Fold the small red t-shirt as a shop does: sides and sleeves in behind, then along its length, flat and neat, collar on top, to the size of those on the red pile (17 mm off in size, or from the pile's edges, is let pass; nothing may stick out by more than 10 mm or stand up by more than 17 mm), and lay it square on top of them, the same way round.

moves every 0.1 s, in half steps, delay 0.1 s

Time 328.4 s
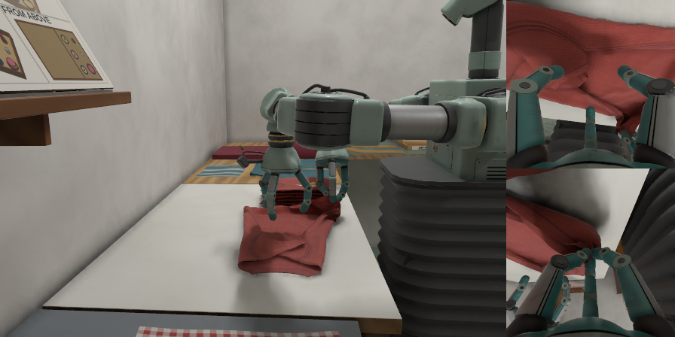C511 R552574528496588453578473443000t500494648i507505648m492504648e573527623 L515571495499600500447499585090t500553647i545474647m454473647e530513426

L501506410498546499500
L499506414498544499500
L498508420498544499500
L499508429500542500500
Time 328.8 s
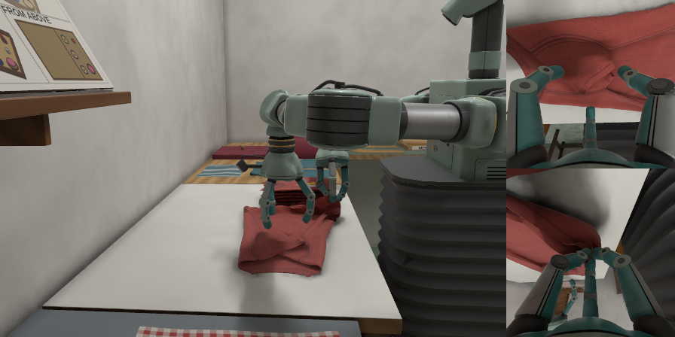C511 R552574528496588453578473443000t500494648i507505648m492504648e573527623 L515573482500600500468500595090t500553647i545474647m454473647e534511415

L501510439500540500500
L501512448500536500500
L500514461500534500500
L500514471500532500500
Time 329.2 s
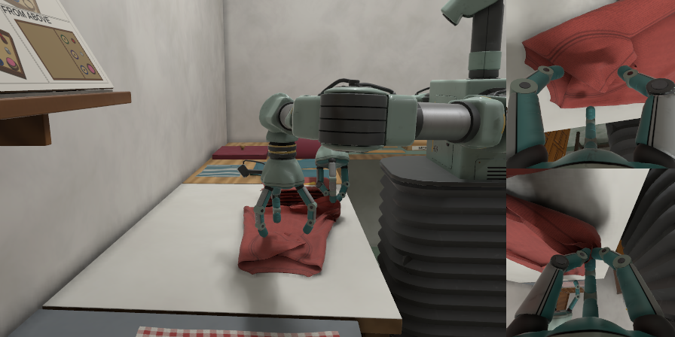C511 R552574528496588453578473443000t500494648i507505648m492504648e573527623 L514574474500600500486500599090t500553647i545474647m454473647e537511408

L502516481500528500500
L502518490500522500500
L502528495500514500500
L502536496
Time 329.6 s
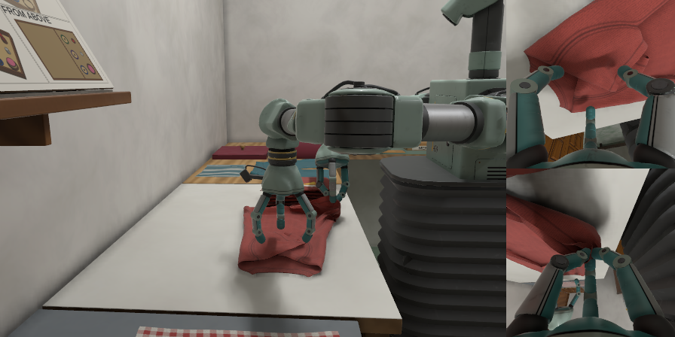C511 R552574528496588453578473443000t500494648i507505648m492504648e573527623 L514578471500600500502500600090t500553647i545474647m454473647e538512405

L501532498
hold
hold
hold
